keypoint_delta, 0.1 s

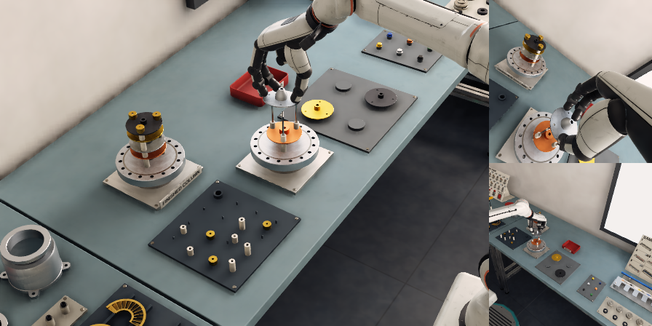R 32 891 1251, 0 100 0, -81 0 59, 42, tips 19 35 176, 35 106 179, 8 91 174, -14 60 79, -31 60 72. Base. Camera 1079, -3 66 75, 100 5 0

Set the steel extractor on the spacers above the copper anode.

R501502498487500508512500492t504524494i497480495m500500500r500500500l501500500 B500500500
